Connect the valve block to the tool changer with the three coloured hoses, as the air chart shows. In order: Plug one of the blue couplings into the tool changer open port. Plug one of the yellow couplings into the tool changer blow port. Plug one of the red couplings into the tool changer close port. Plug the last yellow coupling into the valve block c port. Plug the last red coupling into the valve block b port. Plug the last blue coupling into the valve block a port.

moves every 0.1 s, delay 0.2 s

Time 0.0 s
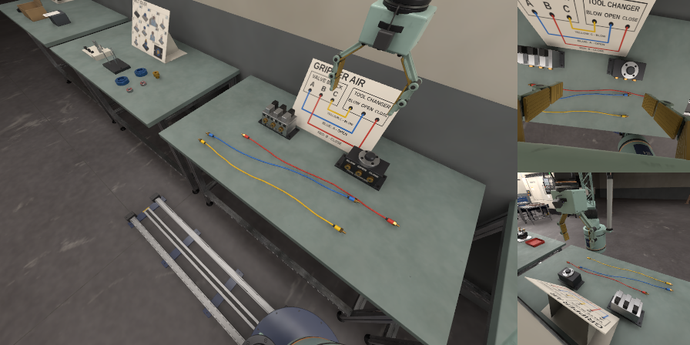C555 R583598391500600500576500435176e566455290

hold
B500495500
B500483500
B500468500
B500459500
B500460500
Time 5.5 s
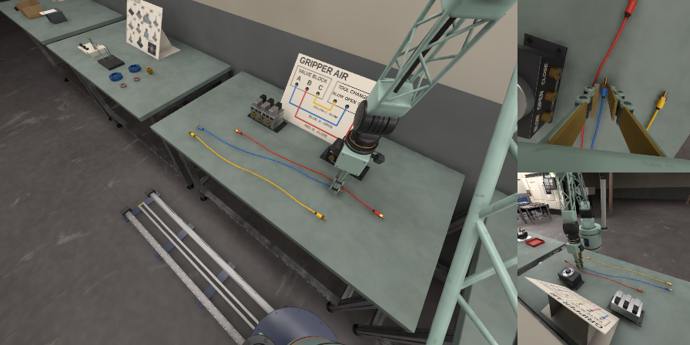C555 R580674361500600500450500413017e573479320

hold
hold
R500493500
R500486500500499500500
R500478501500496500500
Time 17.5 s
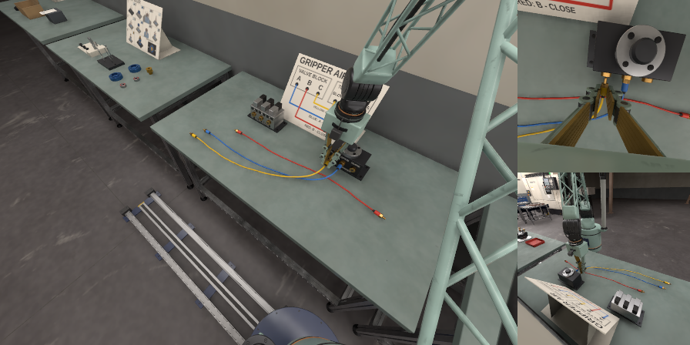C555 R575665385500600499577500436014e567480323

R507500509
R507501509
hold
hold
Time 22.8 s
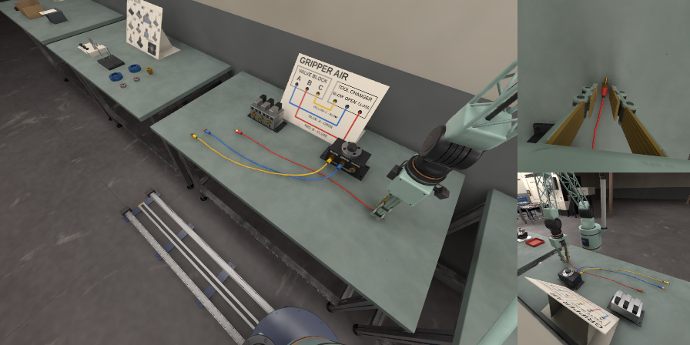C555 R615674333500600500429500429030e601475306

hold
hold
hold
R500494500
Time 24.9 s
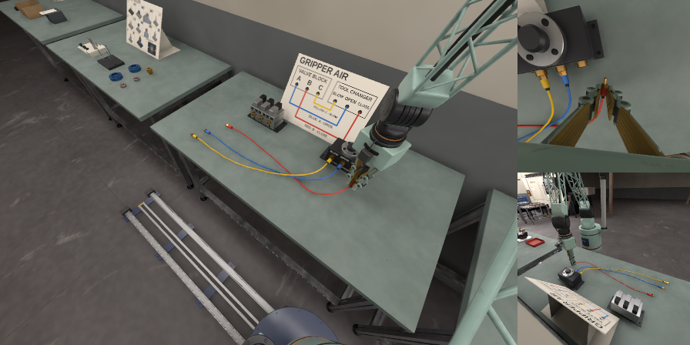C555 R594664359501600499555499417014e580473312

R500501514501489500500
R504500510501495500500
R503500505
hold
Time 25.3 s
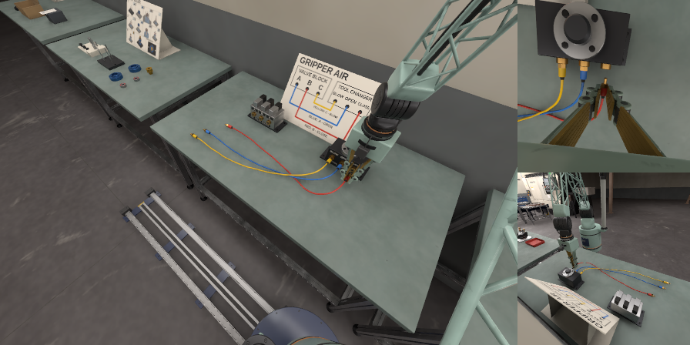C555 R591665366500600499576499435014e578475315

hold
hold
R502500503
R505500507
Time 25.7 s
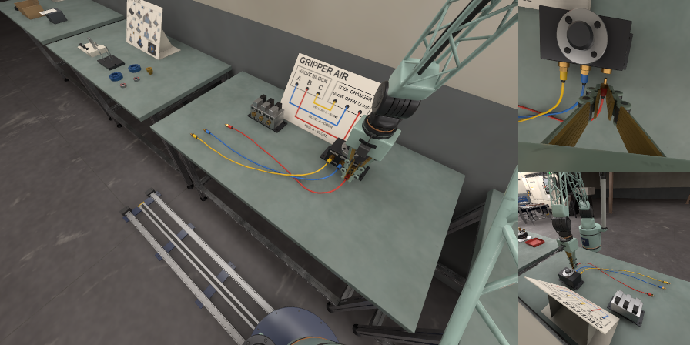C555 R592665367500600500577500436014e579475315

R507500508
R507500508
R506500508
R507500509
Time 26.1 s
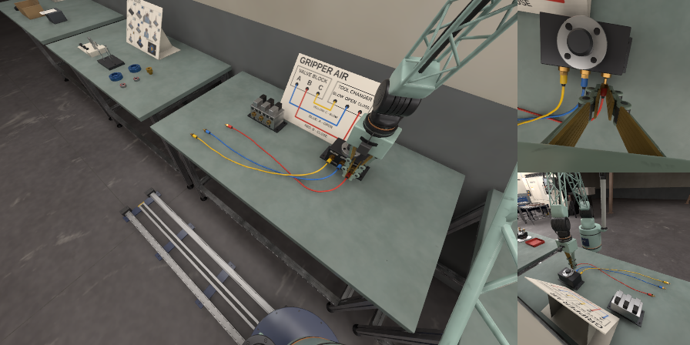C555 R594665369500600500577500436014e580476316

R507500509
R507500509
hold
hold
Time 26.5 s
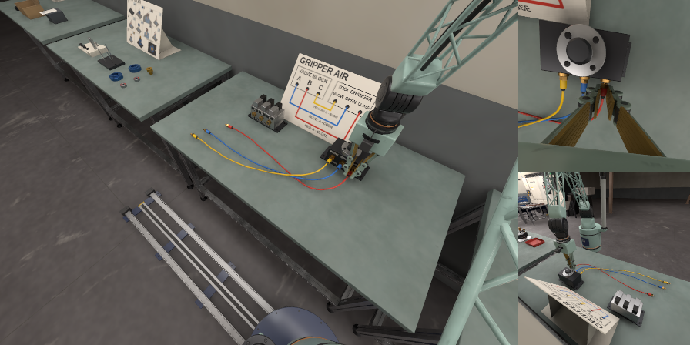C555 R596665372499600498577500436014e581477317

R501500503
R499500500
R499500499
R498500498
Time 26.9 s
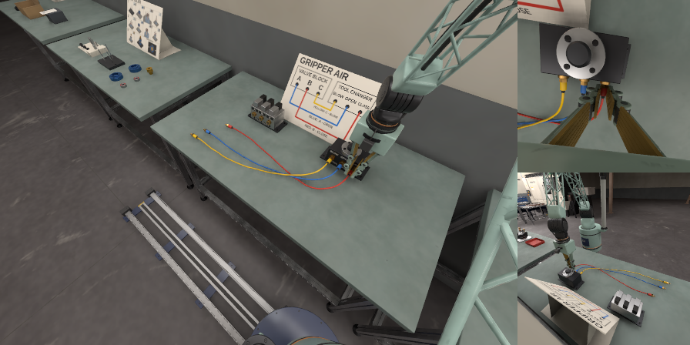C555 R596665372500600499577500436014e581477317

hold
hold
R500500500500500500500
hold
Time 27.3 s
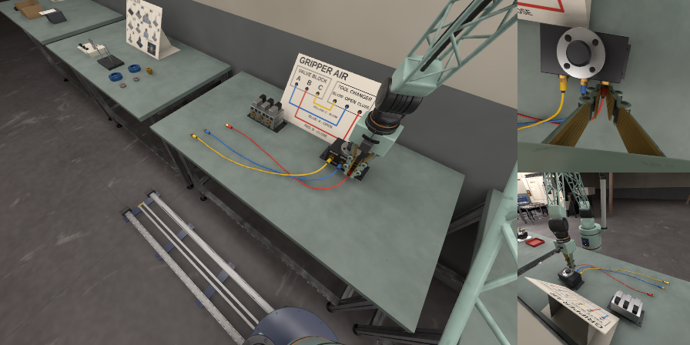C555 R596665372500600501577500436014e581477317

hold
hold
R499500500500500500520
hold
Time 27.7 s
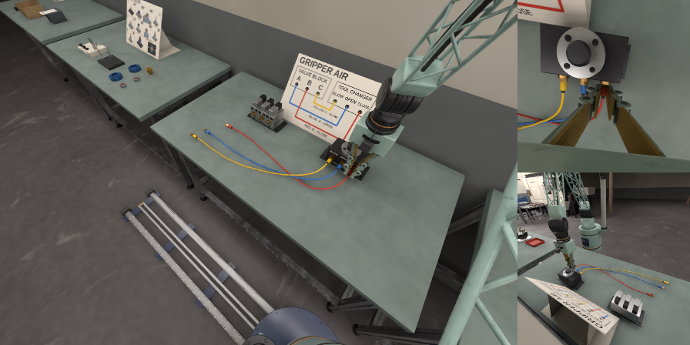C555 R596665372500600501577500436014e581477317

hold
hold
hold
hold
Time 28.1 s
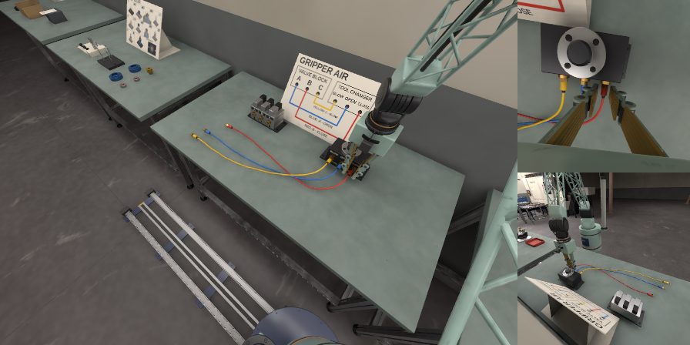C555 R596665372500600501577500436034e581477317

R500497500
R499491499
R497482499
R493471501499499500500
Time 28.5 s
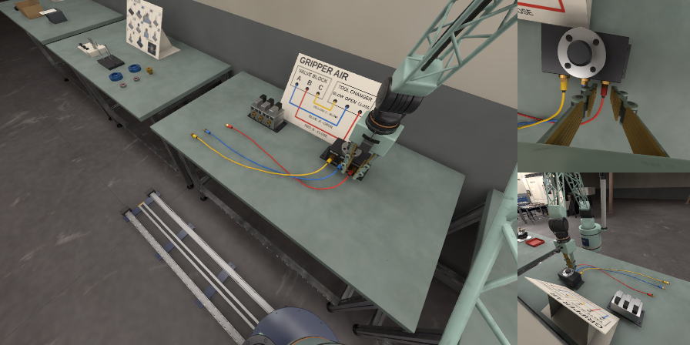C555 R596664372500600501577500436034e581477316

R485466505499496500510
R472473510499492500500
R458485516499488500500
R446495520499484500500
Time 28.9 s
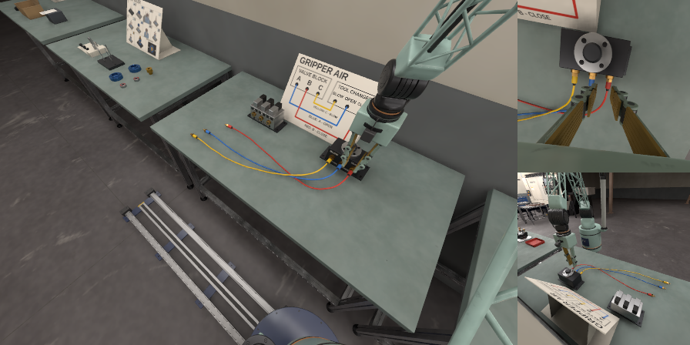C555 R591652373500600501579500439034e577470310

R440499522500482501500
R438501522500482501500
R438501523500483501500
R437501523500482502500
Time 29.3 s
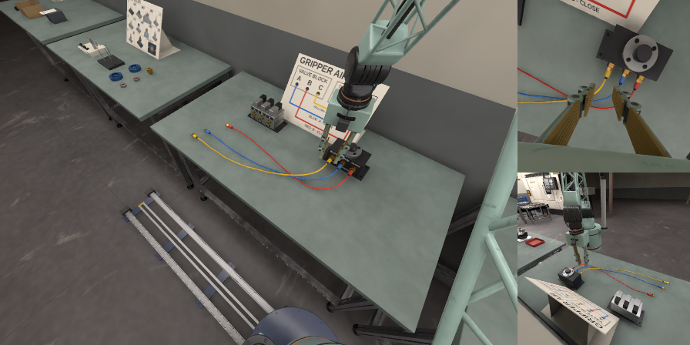C555 R569650381501600500591499459044e563470312

R437500523501482502500
R438501523501482502500
R437502522501483502500
R438501523501483502500
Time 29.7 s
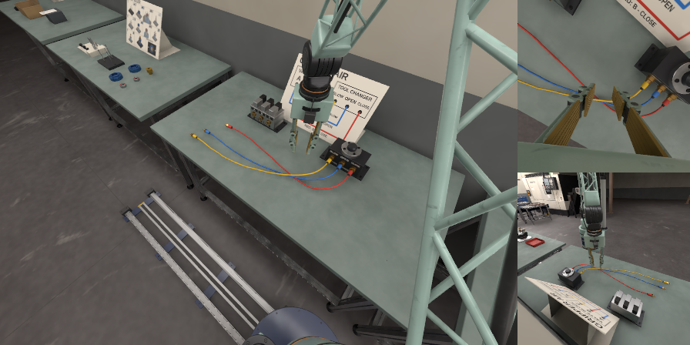C555 R543650391502600499599498483044e548473316

R437501522501482502500
R437501523501482502500
R438501523501482502500
R438501523501482503500
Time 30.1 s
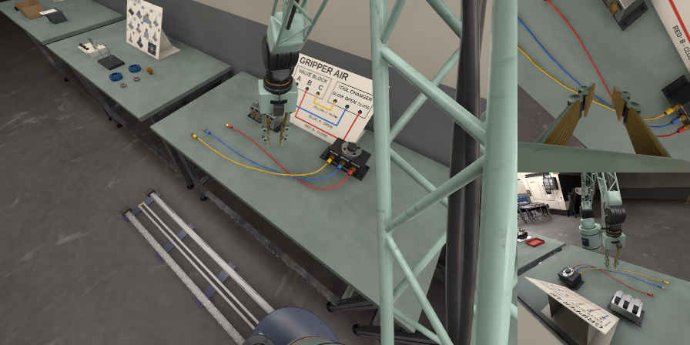C555 R516650400502600499600498509044e532479321

R438501523501483503500
R438502523501483502500
R437502523501482502500
R438502522501482502500
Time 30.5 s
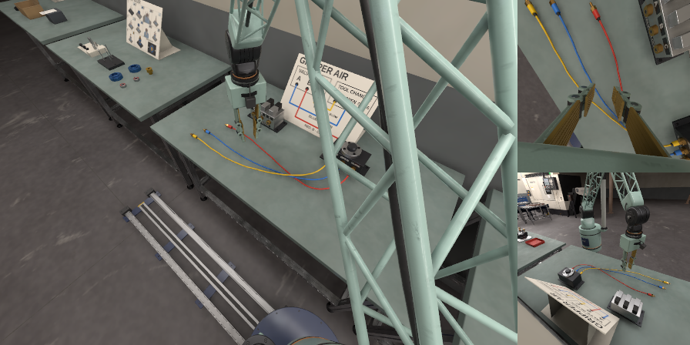C555 R491650409501600499594499534044e518487325

R438501523501482502500
R437501523501482502500
R438502523502483502500
R439504523502483502500
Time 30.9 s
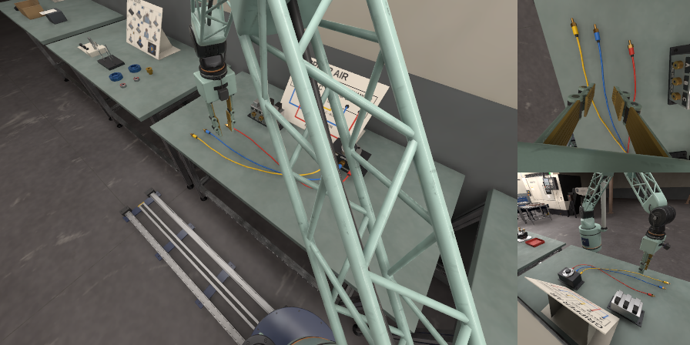C555 R464650419502600499582500558044e503498330

R441509522502484502500
R446518521501486502500
R456525517501490502500
R469529513502494502500
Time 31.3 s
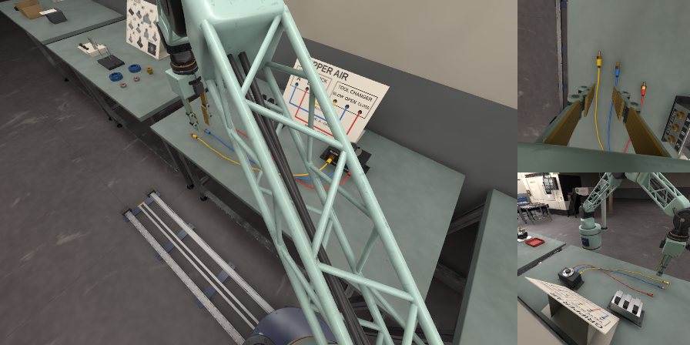C555 R439653428502600499566500575044e489513334

R481527508
R490520505
R495511503
R498505502
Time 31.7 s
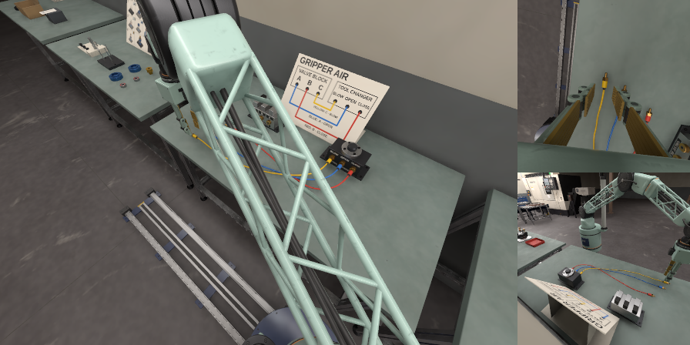C555 R427663432502600499560500580044e479530339

R500501501
hold
hold
hold
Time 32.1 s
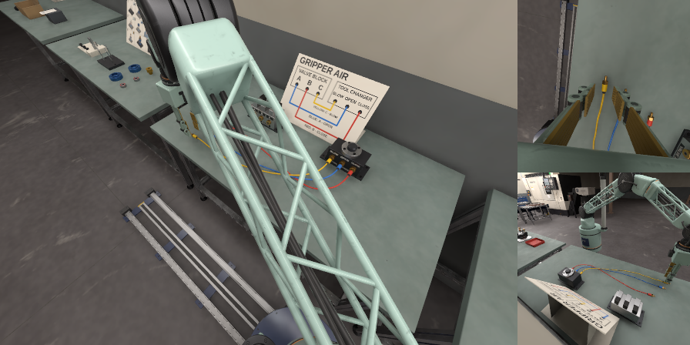C555 R426665433500600500560500580044e479531339

hold
R501501500
hold
hold
hold
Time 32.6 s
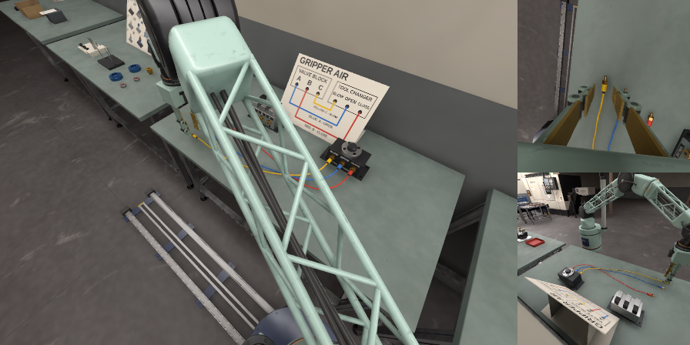C555 R426665433500600500560500580044e479531339

R500505501500500500486
R501510501500499500500
R501517501
R501519501500499500500
R500517501
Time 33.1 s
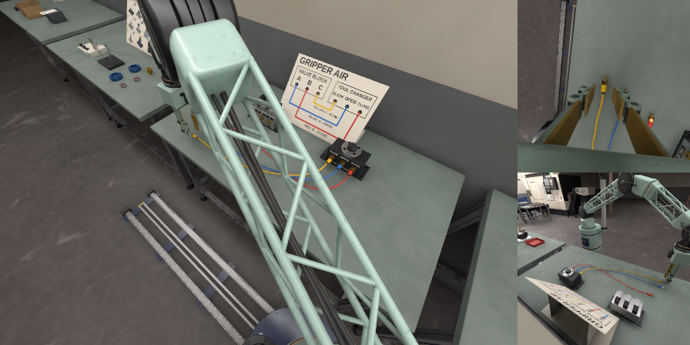C555 R427668433500600500559500580043e479532340

R500512500500500500470
hold
R500501500
hold
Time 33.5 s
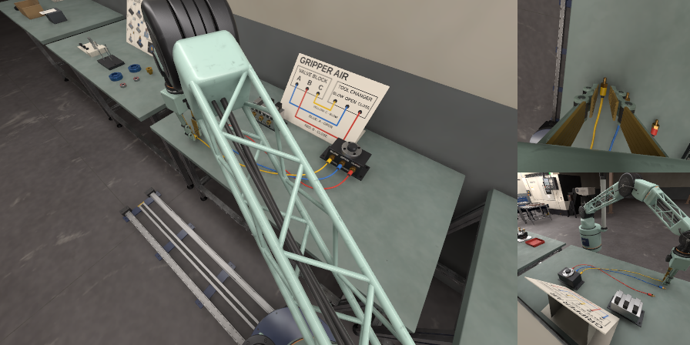C555 R427674433500600500559500581021e478536342

hold
hold
R500493500
R501486500
R507477500500504500500
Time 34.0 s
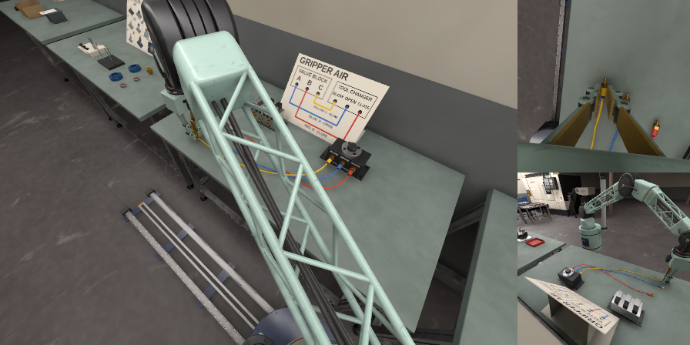C555 R427674433500600500559500581014e478536341

R515475501500509500500
R529481501500517500500
R541491501499524500500
R550499501499530501500
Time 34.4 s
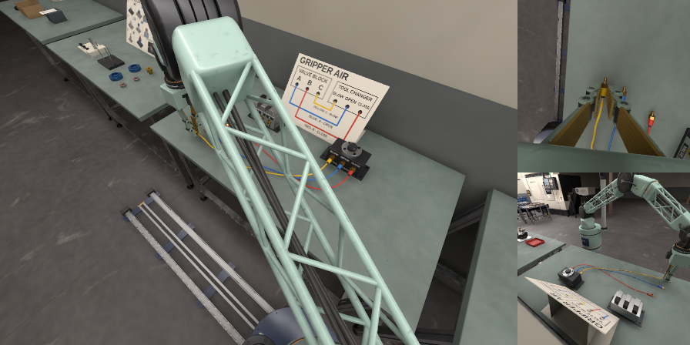C555 R430667433500600501564499577014e481529340

R555499501499533500500
R557499501499534500500
R558500501499534499500
R558500501499535499500
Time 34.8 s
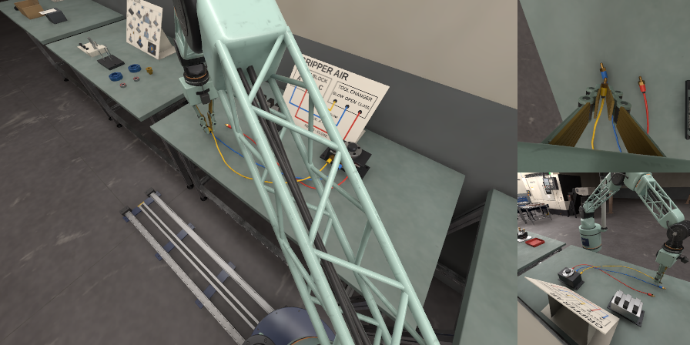C555 R449664434499600501589501545014e492520340

R558499501499535499500
R557500501499534499500
R557500501499534498500
R554500501499532498500
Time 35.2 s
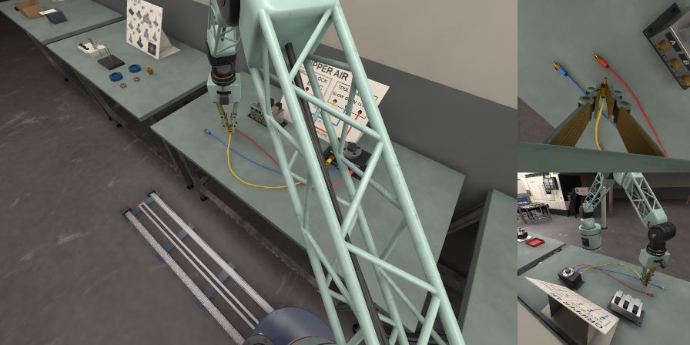C555 R474665434498600501600502495014e507512341

R549500502499529499500
R541500504499523499500
R533501506499517499500
R522502507500510498500
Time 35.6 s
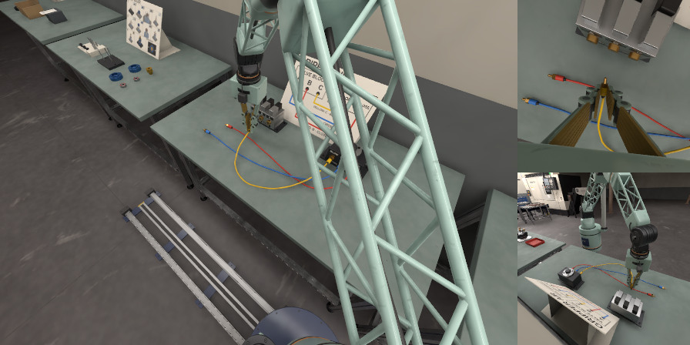C555 R496665435499600501587501450014e519509343

R513502507
hold
R501499502
hold
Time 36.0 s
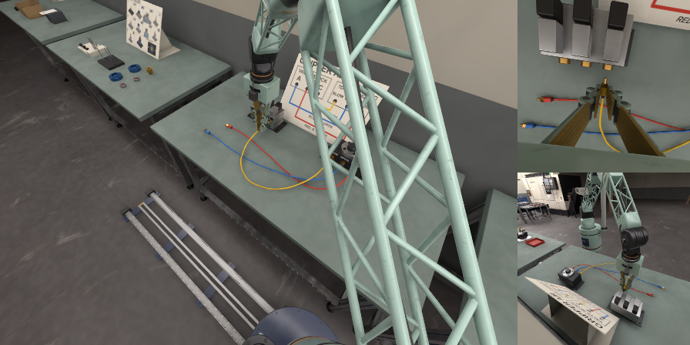C555 R507665437500600500577500436014e525510345

hold
R503500504
R507500507
R508500509500501501500
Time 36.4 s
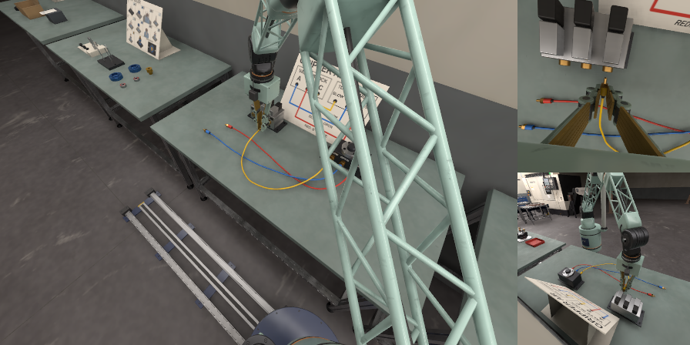C555 R507665438500600500577500436014e525510345

R508501508
R508500508
R507500510
R507500510
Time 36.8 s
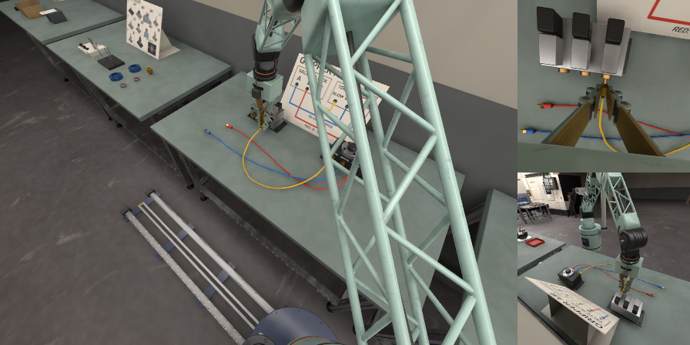C555 R510665441500600500576500436014e527512347

R507500509
R506500509
hold
R501500503
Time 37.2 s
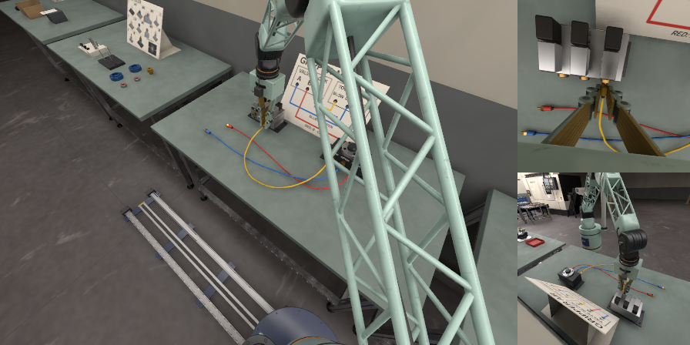C555 R512665443499600499576500435014e529514348

R500500501
R499500500
R499500499
hold
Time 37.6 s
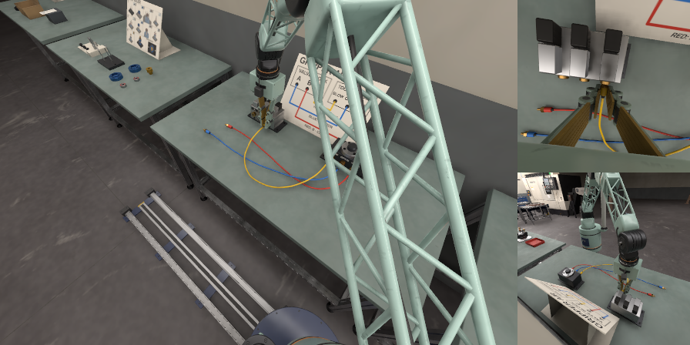C555 R512665443499600500576501436014e529513348

hold
R499500499500500500520
hold
hold
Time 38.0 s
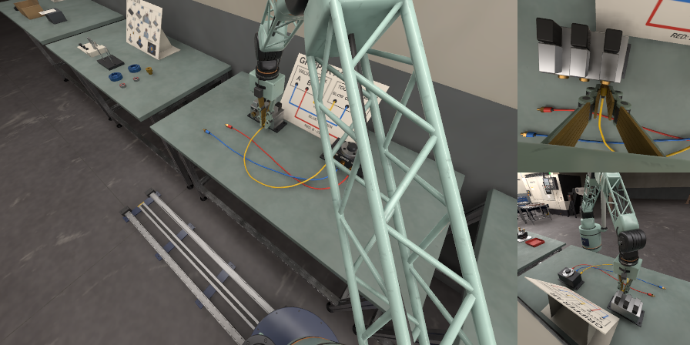C555 R511665443500600501577501436014e528513347

hold
R500500500
hold
R500496500
